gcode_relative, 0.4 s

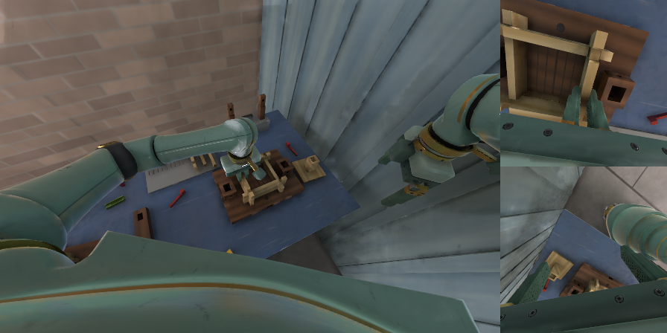R 363 -279 262, 0 0 -100, -98 17 0, 110. L 396 87 109, 0 0 -100, -57 82 0, 11. Base. Camera 118 12 614, 54 9 -84, 17 -99 0

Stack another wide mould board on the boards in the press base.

T2 G91 G1 X-0.5 Y-0.3 Z0.0 A-0.1 B0.5 C0.0 S23.2
